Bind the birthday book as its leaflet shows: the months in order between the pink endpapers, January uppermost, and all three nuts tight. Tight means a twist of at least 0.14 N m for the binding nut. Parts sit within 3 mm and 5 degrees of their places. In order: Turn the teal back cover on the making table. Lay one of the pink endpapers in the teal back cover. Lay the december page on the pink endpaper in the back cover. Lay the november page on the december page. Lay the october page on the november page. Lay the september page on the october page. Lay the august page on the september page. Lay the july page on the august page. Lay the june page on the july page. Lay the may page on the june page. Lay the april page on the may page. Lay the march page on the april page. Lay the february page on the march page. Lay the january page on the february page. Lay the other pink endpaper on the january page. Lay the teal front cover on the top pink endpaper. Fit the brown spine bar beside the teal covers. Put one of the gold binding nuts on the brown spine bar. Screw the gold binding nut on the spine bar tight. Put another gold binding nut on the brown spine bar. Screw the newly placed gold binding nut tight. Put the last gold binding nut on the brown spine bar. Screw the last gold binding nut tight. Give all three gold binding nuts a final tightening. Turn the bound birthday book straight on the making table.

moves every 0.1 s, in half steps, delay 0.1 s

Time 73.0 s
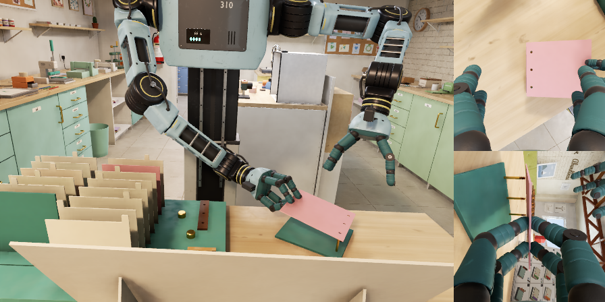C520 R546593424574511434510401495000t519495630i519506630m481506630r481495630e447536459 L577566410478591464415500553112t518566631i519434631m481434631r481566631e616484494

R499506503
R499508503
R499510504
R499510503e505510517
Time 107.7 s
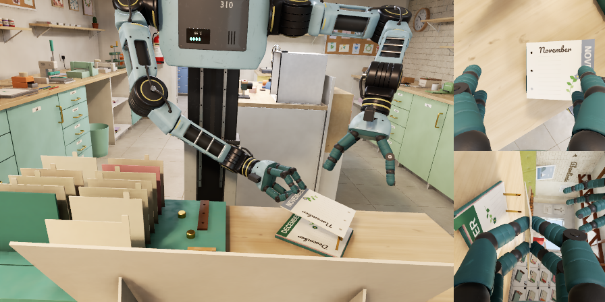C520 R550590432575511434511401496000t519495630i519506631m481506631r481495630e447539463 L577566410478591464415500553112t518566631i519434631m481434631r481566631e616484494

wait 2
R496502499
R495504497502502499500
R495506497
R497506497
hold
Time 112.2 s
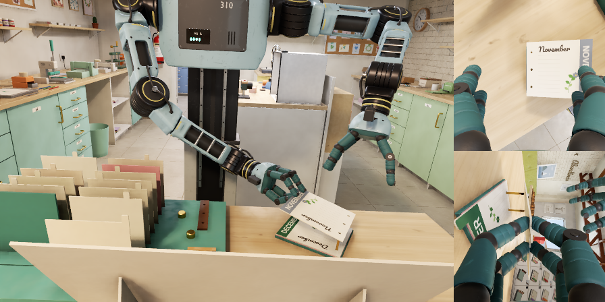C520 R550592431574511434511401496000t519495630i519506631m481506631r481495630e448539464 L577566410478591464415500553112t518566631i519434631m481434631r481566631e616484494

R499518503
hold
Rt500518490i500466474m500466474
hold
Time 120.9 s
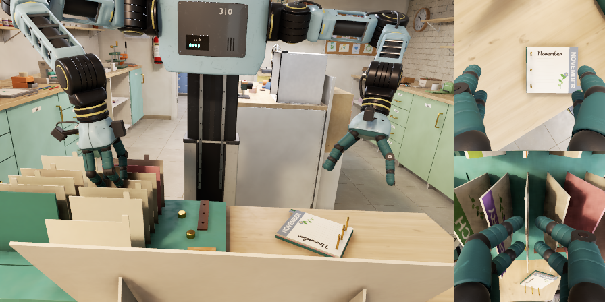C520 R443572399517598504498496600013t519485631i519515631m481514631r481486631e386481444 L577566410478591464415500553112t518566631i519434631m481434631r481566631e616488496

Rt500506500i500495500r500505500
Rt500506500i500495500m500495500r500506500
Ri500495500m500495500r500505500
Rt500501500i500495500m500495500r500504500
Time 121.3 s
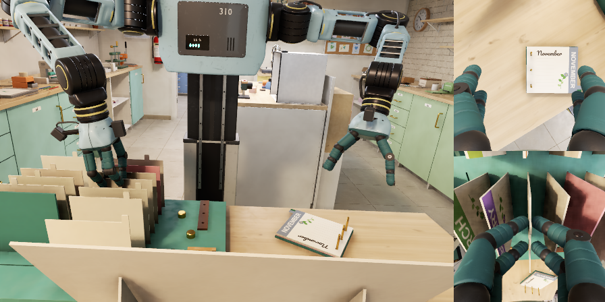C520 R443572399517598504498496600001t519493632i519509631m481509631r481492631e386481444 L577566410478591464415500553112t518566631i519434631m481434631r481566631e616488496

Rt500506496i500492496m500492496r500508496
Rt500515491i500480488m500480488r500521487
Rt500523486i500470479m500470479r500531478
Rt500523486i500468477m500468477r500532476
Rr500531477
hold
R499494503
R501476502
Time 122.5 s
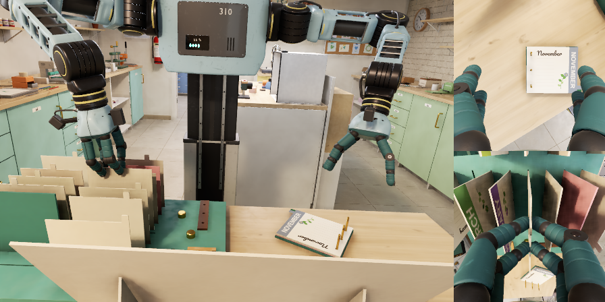C520 R443564399517598504498496600000t519495630i519507630m481507630r481495630e384479445 L577566410478591464415500553112t518566631i519434631m481434631r481566631e616488496

R497366499e488450523
R498356501
R498356501
R506360505503504497500
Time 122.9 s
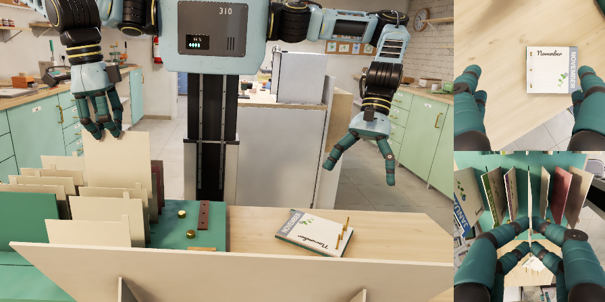C520 R443542398517598504498497600000t519495630i519507630m481507630r481495630e382471449 L577566410478591464415500553112t518566631i519434631m481434631r481566631e616487496

R513372508506510492500
R530412516509518482500
R544456520513526475500
R554490525516532470500e494506502
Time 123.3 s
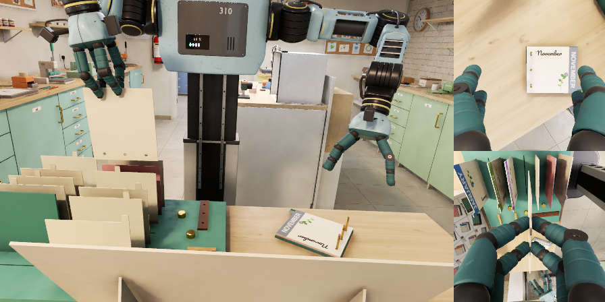C520 R446524400523597505505494600000t519495630i519507630m481507630r481495630e381465452 L577566410478591464415500553112t518566631i519434631m481434631r481566631e616487496

R555504527520536469500
R556508526519536467500t500521488i500468477m500468477
R556510526519536467500
R556510526517536467500
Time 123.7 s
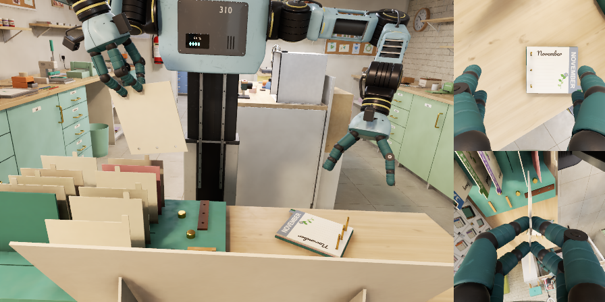C520 R456524404541591508522481596000t519495630i519507630m481507630r481495630e380467453 L577566410478591464415500553112t518566631i519434631m481434631r481566631e616487495

R556510526517538467500
R555510529517538467500
R555512529516538466500
R555512529516536466500
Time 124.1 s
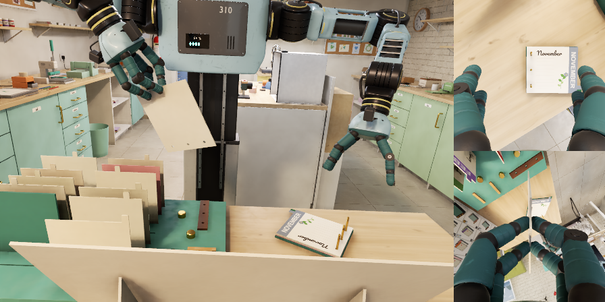C520 R466526408558581506537467587000t519495630i519507630m481507630r481495630e377470454 L577566410478591464415500553112t518566631i519434631m481434631r481566631e616487496

R556512526518536465500
R556510526519536467500
R557510528517538467500
R555510529517538467500
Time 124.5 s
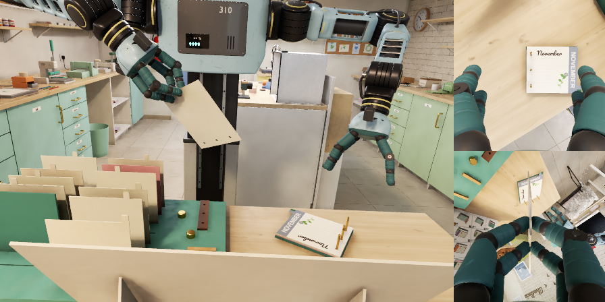C520 R476527412572569501546451574000t519495630i519507630m481507630r481495630e375474456 L577566410478591464415500553112t518566631i519434631m481434631r481566631e616487495

R556512531517538467500e500508500
R558518530516536466500
R560526532516536466500
R565536532516536466500
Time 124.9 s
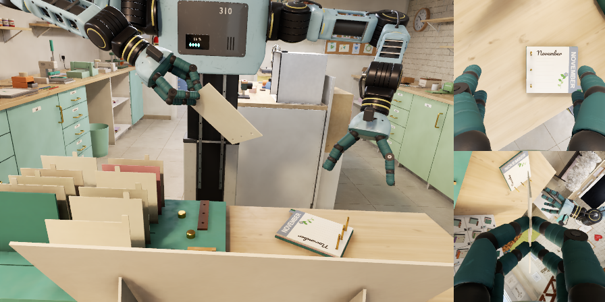C520 R486529416583555490550436558000t519495630i519507630m481507630r481495630e375476456 L577566410478591464415500553112t518566631i519434631m481434631r481566631e616487496

R569546533517536467500
R570558535517536467500e586478419
R570572535517538467500e584532419
R572586536518538469500e572604429
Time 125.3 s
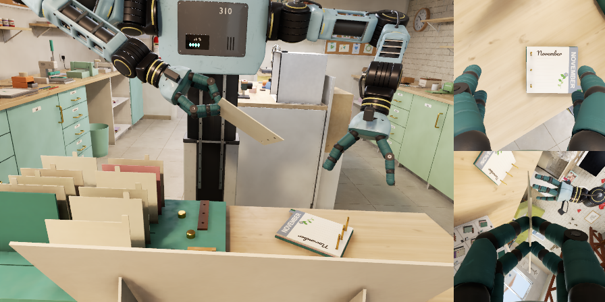C520 R498537421589541478546421541000t519495630i519507630m481507630r481495630e384472447 L577566410478591464415500553112t518566631i519434631m481434631r481566631e616487496

R576598537518538469500e564664451
R579604538518538469500e567692473
R580608540518538469500
R581608540517538467500
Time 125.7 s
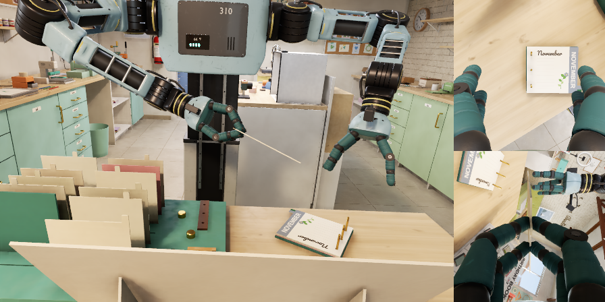C520 R509550425589530464540412525000t519496630i519507630m481507630r481495630e396493437 L577566410478591464415500553112t518566631i519434631m481434631r481566631e616487496

R585608538517538467500e604670532
R587608538517538467500
R588606535516538470500e623638564
R591596522514534472500
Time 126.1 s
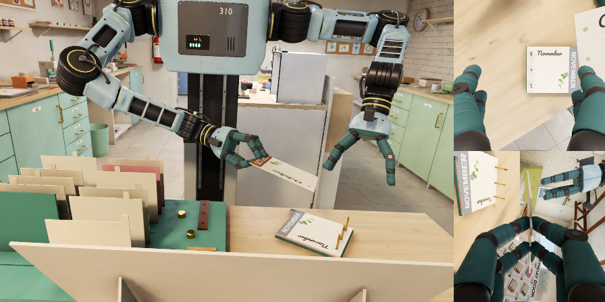C520 R525570431583517446525403507000t519496630i519507630m481507630r481495630e412522441 L577566410478591464415500553112t518566631i519434631m481434631r481566631e616487496

R592578505512528477500
R588556485509520482500
R575538472507512489500t500520489i500468476m500468476e595524535
R555534475505508494500
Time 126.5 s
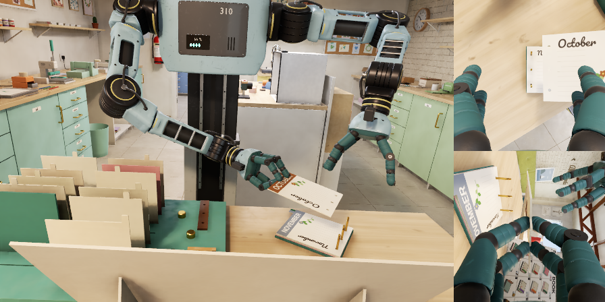C520 R540582430576511435512401498000t519496630i519507630m481507630r481495630e431538452 L577566410478591464415500553112t518566631i519434631m481434631r481566631e616487496

R534534483
R515532493
R504526499
hold
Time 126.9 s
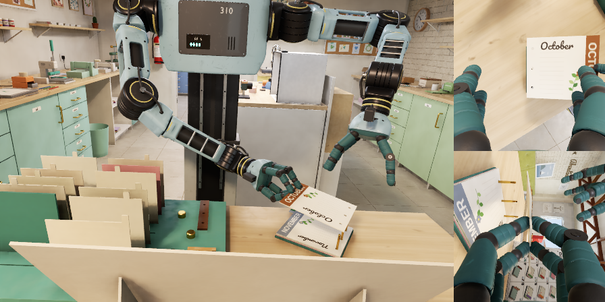C520 R546588427574510434510401496000t519495630i519507630m481506630r481495630e442539456 L577566410478591464415500553112t518566631i519434631m481434631r481566631e616487495

hold
R498502501
hold
hold
hold
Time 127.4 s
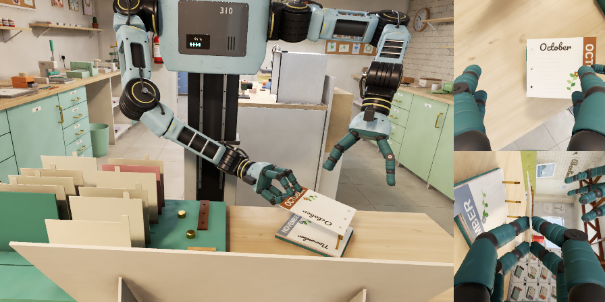C520 R546590427574511434511401496000t519495630i519507630m481506630r481495630e443540457 L577566410478591464415500553112t518566631i519434631m481434631r481566631e616487495

R499504503502500499500
R499510504503500497500
R501516504
R501516504
hold
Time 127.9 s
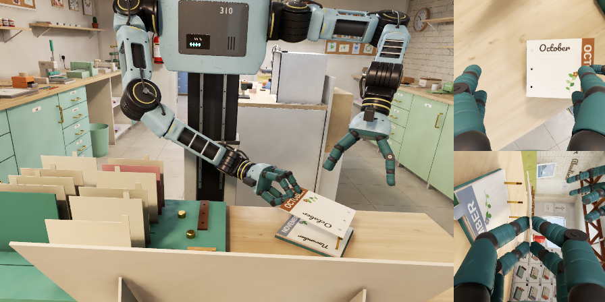C520 R547591427574511434510401495000t519495630i519507630m481506630r481495630e443540458 L577566410478591464415500553112t518566631i519434631m481434631r481566631e616487495

hold
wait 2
R498500501
R498502501
R499504503500498500500
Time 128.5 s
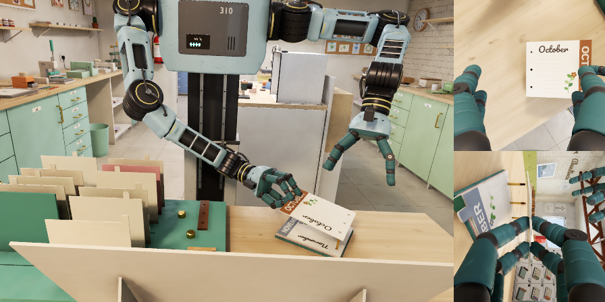C520 R547592427574511434510401495000t519495630i519507630m481506630r481495630e444541459 L577566410478591464415500553112t518566631i519434631m481434631r481566631e616487495

R499506503
R499508503
R498510501
R499510503
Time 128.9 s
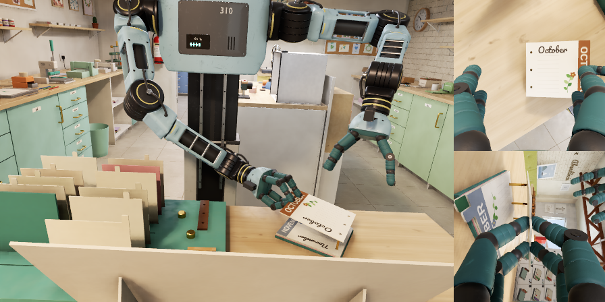C520 R547593427575511434510401495000t519495630i519507630m481506630r481495630e445541459 L577566410478591464415500553112t518566631i519434631m481434631r481566631e616487495

R498510501
R498512501
R498512501
R498510501
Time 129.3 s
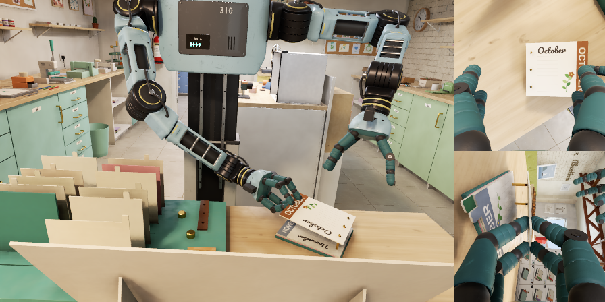C520 R547596427575511434510401495000t519495630i519507630m481506630r481495630e446541460 L577566410478591464415500553112t518566631i519434631m481434631r481566631e616487495

hold
hold
R499498503
hold
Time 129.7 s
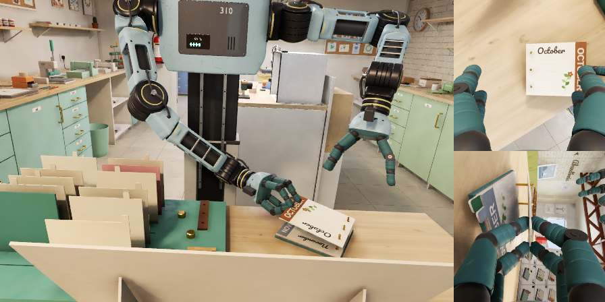C520 R547597427575511434510401495000t519495630i519507630m481506630r481495630e447541461 L577566410478591464415500553112t518566631i519434631m481434631r481566631e616487495

hold
R499494503t500510495i500482490m500482490r500517491
R499492503t500499500i500499500m500501500r500501500
R493492504t500498500i500502500m500502500r500498500
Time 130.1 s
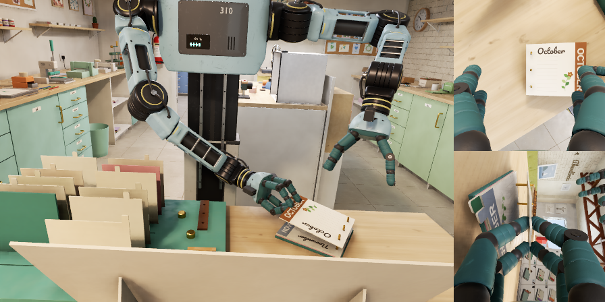C520 R547597427575511434510401495000t519495630i519507630m481507630r481495630e447541461 L577566410478591464415500553112t518566631i519434631m481434631r481566631e616487495

R490494507t500496500i500504500m500504500r500496500
R481496512t500493500i500507500m500506500r500493500
R474496517t500492500i500507500m500506500r500492500
R467494521t500495500i500503500m500503500r500495500e471500488
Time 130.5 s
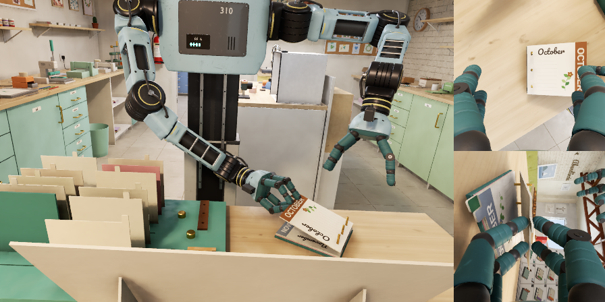C520 R546596428575511434510401495005t519490631i519511631m481511631r481491631e445542460 L577566410478591464415500553112t518566631i519434631m481434631r481566631e616487495

R459492523
R451484524499496503500
R444476522495494506500
R454478514495494506500
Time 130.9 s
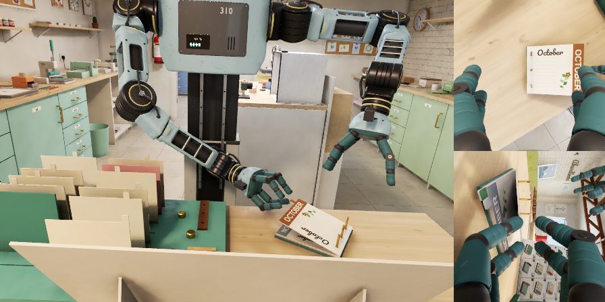C520 R540595431575512435511401494013t519485631i519515631m481514631r481486631e438541458 L577566410478591464415500553112t518566631i519434631m481434631r481566631e616487495

hold
hold
hold
hold
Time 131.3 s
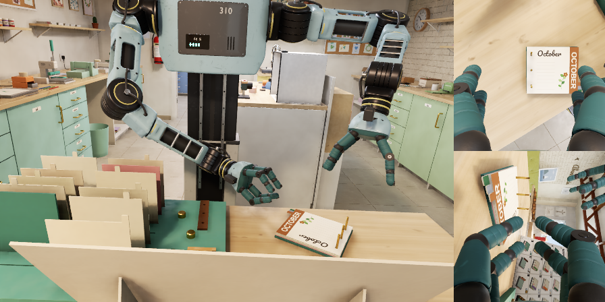C520 R534592433576513437513401496013t519485631i519515631m481514631r481486631e432540455 L577566410478591464415500553112t518566631i519434631m481434631r481566631e616487495

hold
R477474494494490508500
R458446486491478518500e436446442
R441424479485470526500
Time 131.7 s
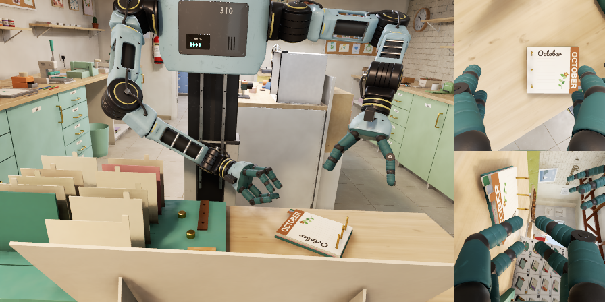C520 R534592433577513437514401497013t519485631i519515631m481514631r481486631e430539454 L577566410478591464415500553112t518566631i519434631m481434631r481566631e616487495

R436414476484466528500
R435412478482464529500e410388434
R435408478484464528500
R435408480484464528500e411382463
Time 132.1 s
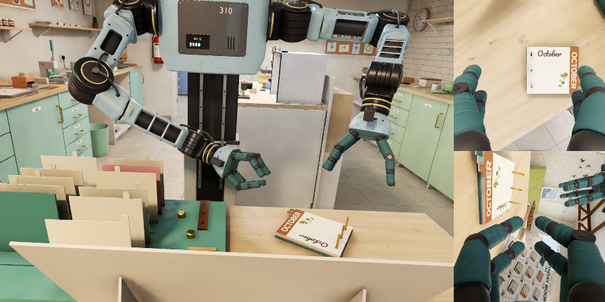C520 R525581430583520448527404507013t519485631i519515631m481514631r481486631e415525442 L577566410478591464415500553112t518566631i519434631m481434631r481566631e616487495

R437406478484464528500
R436406476482464529500
R435408474482464529500
R430416471482464529500
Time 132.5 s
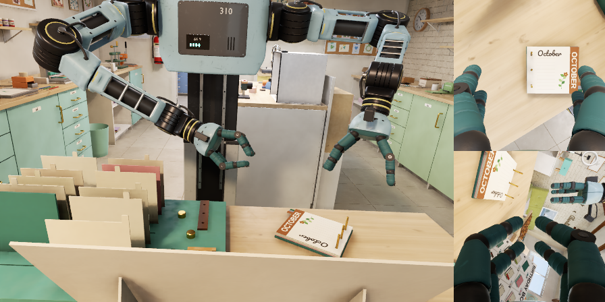C520 R514565426588531465541412525013t519485631i519515631m481514631r481486631e401505437 L577566410478591464415500553112t518566631i519434631m481434631r481566631e616487496

R427424473484464528500
R420434472484464528500
R416442472484464528500
R407456470484464530500
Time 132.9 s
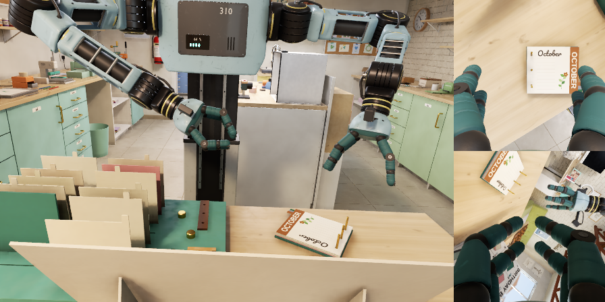C520 R503554421588542478547422540013t519485631i519515631m481514631r481486631e390486441 L577566410478591464415500553112t518566631i519434631m481434631r481566631e616487496

R398468467482464531500e429504568
R389478466482464531500
R384488463482466531500
R379494462484466530500
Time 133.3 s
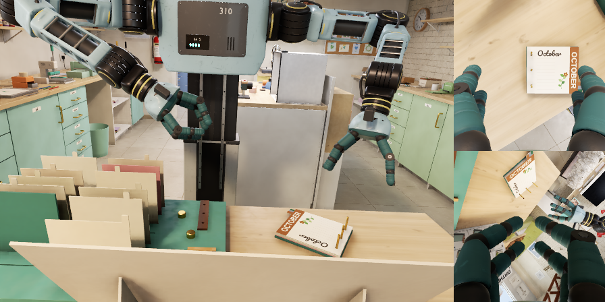C520 R486547416582556491549436559013t519485631i519515631m481514631r481486631e378484451 L577566410478591464415500553112t518566631i519434631m481434631r481566631e616487496

R379498462484464530500
R379500462484464530500
R380500464484464530500
R377500463485466532500
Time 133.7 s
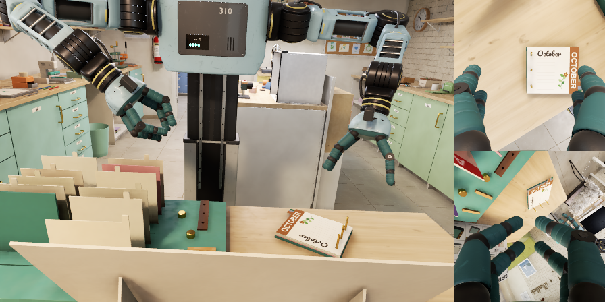C520 R468546410574567500546449572013t519485631i519515631m481514631r481486631e373484458 L577566410478591464415500553112t518566631i519434631m481434631r481566631e616487496

R377500463485466532500
R377500463483464533500
R377502463483464533500
R377502463483464533500e505484494
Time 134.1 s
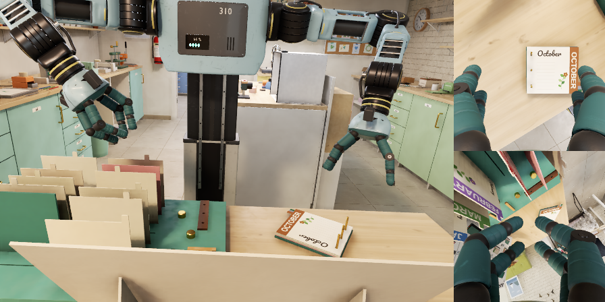C520 R446547403559580507537466586013t519485631i519515631m481514631r481486631e372483460 L577566410478591464415500553112t518566631i519434631m481434631r481566631e616487496

R377504461483466533500
R378510465485466532500
R383516467485466532500
R397528471484466530500
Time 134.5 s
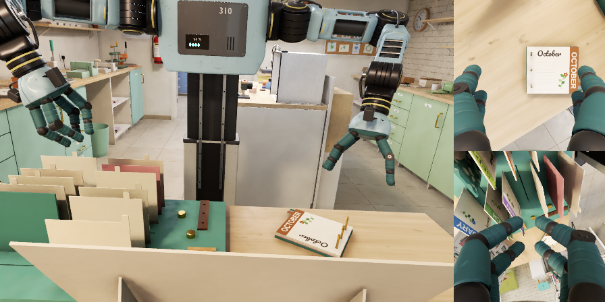C520 R428547397545589508525478594013t519485631i519515631m481514631r481486631e372481460 L577566410478591464415500553112t518566631i519434631m481434631r481566631e616487496

R414540474484468528500
R433550479487472525500
R447554483488476523500
R460550487489480520500
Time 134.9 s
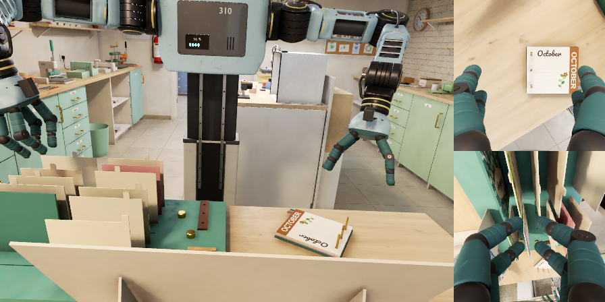C520 R410554391528596507508491599013t519485631i519515631m481514631r481486631e373482458 L577566410478591464415500553112t518566631i519434631m481434631r481566631e616487496

R470540492492484515500
R482524495
R490512501497496505500
hold
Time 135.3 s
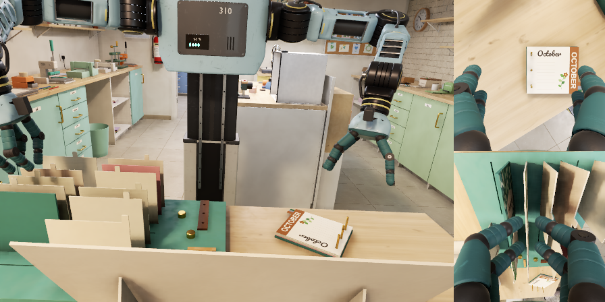C520 R404561389519598505498495600013t519485631i519515631m481514631r481486631e374483456 L577566410478591464415500553112t518566631i519434631m481434631r481566631e616487496

R499500503
hold
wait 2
R503504501
R503510503
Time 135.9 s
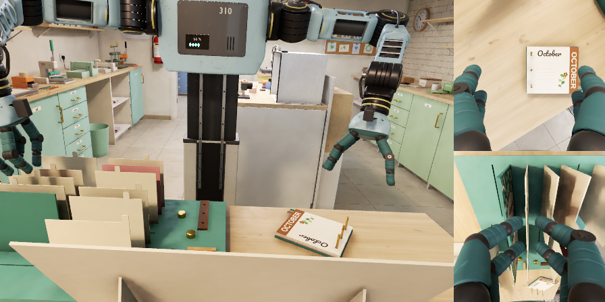C520 R404561389517598504498496600013t519485631i519515631m481514631r481486631e374483456 L577566410478591464415500553112t518566631i519434631m481434631r481566631e616487496

R505518503
R505524503
R503530503
R502532506
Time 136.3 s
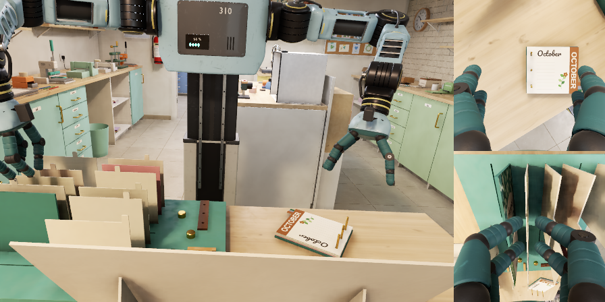C520 R404564388517598505498496600013t519485631i519515631m481514631r481486631e375484456 L577566410478591464415500553112t518566631i519434631m481434631r481566631e616487496

R501532504
R501528502e507504489
R501524502
R498516501498500501500
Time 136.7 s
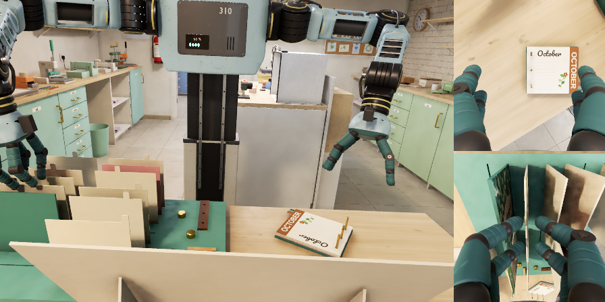C520 R405569389518598505498496600013t519485631i519515631m481514631r481486631e375486454 L577566410478591464415500553112t518566631i519434631m481434631r481566631e616487496

R499510503
hold
hold
hold
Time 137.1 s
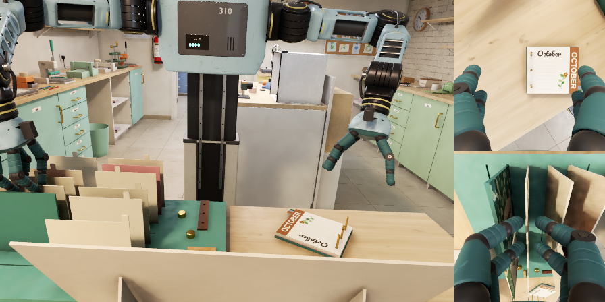C520 R405572389517598504498496600013t519485631i519515631m481514631r481486631e376486454 L577566410478591464415500553112t518566631i519434631m481434631r481566631e616487496

Rt500504500i500495500m500495500r500504500
hold
Rt500504500i500495500r500504500
Rt500504500i500495500m500495500r500505500
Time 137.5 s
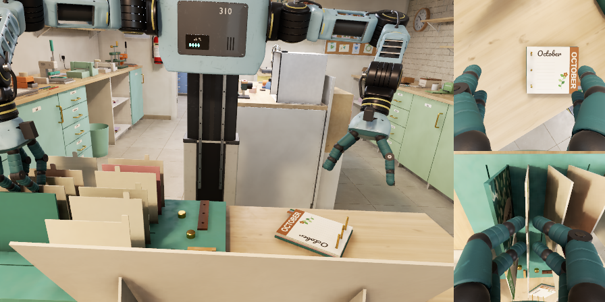C520 R405572389517598504498496600007t519488631i519511631m481511631r481488631e376486454 L577566410478591464415500553112t518566631i519434631m481434631r481566631e616487496

Rt500504500i500495500m500495500
Rt500504500i500495500m500495500r500505500
Ri500500499m500499500r500499500
Rt500508496i500487493m500487493r500513493
Rt500516490i500475484m500475484r500525484
Rt500521486i500467476m500467476r500533476
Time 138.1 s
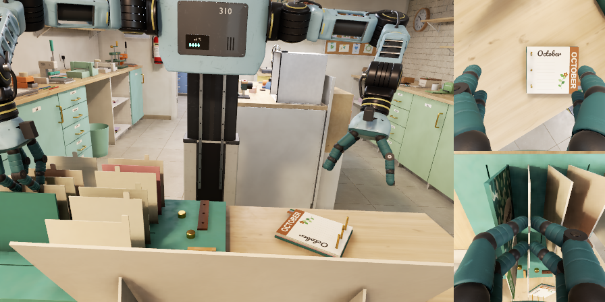C520 R405572389517598504498496600000t519493631i519507630m481506631r481493630e376486454 L577566410478591464415500553112t518566631i519434631m481434631r481566631e616487496

Ri500468477r500532478
Rm500469478
Rt500519489
R499486503
R498466501
R500438500
R499414498
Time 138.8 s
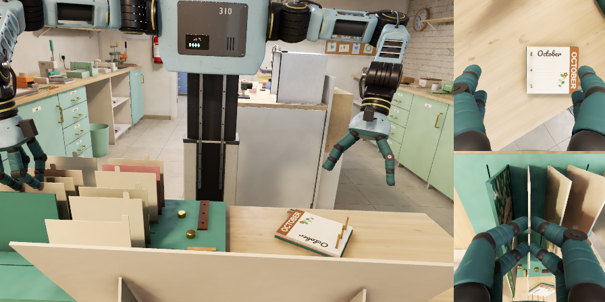C520 R404571389517598504498496600000t519494629i519506630m481505630r481494630e375486454 L577566410478591464415500553112t518566631i519434631m481434631r481566631e616487496

R499390498
R498372501
R497358499
R499354498e502454506
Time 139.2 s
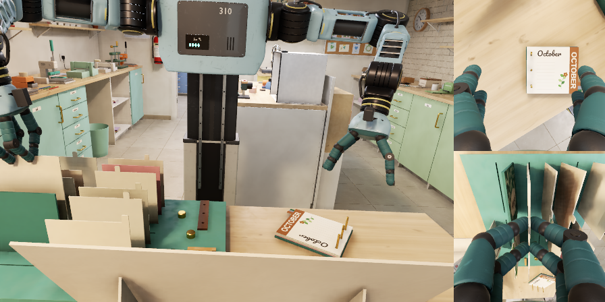C520 R404554388517598503498497600000t519494629i519506630m481505630r481494630e373481457 L577566410478591464415500553112t518566631i519434631m481434631r481566631e616487496

R506356498503502497500
R518360503505506494500
R540386513509514489500
R568428523512522479500
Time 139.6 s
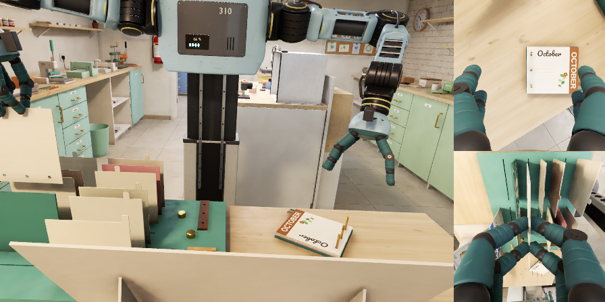C520 R405530388518598504499496600000t519494629i519506630m481505630r481494630e373474459 L577566410478591464415500553112t518566631i519434631m481434631r481566631e616487496

R592466532517530474500
R602490537518534469500m500468477
R604498539519536467500
R603500541519536467500
